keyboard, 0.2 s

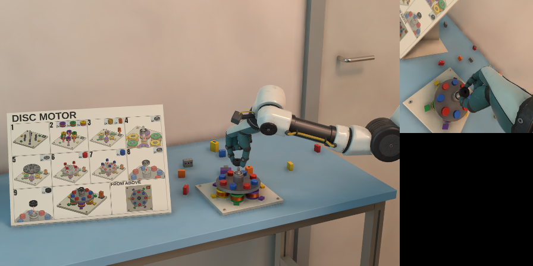R 103 672 1580, -1 100 0, -62 0 78, 13, tips 15 28 124, 15 67 125, 7 45 63, -10 43 56, -22 42 51. Base. Camera 781, 0 35 94, 100 1 0

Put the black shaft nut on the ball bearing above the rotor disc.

> d2 x13
